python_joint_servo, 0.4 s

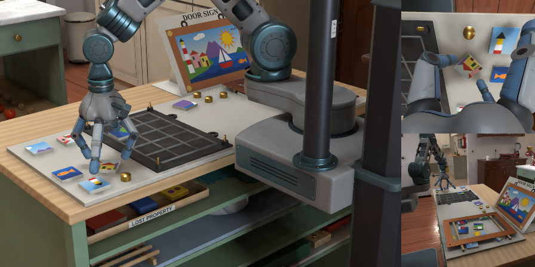R joints -5 -56 33 105 0 43 15, 416 357 854, 0 0 -100, 70 72 0, 67, tips 0 -43 157, 124 0 138, 0 43 157, -124 0 139. Torso joints 589. Base. Camera -838 1086 1493, 72 -58 -38, -64 -77 -2
arm.servo_j([-0.091, -0.973, 0.568, 1.831, 0.000, 0.744, 0.262])
arm.gripper.move(0.067)
arm.move_thumb(0.000, -0.043, 0.157)
arm.move_index(0.124, 0.000, 0.138)
arm.move_middle(0.000, 0.043, 0.157)
arm.move_ring(-0.124, 0.000, 0.139)
torso.move(0.589)
base.move(0.000, 0.000, 0.000)

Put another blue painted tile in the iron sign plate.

arm.servo_j([-0.092, -0.969, 0.594, 1.833, -0.002, 0.715, 0.269])
arm.gripper.move(0.062)
arm.move_thumb(0.000, -0.038, 0.157)
arm.move_middle(0.000, 0.039, 0.157)
arm.move_ring(-0.124, 0.000, 0.138)
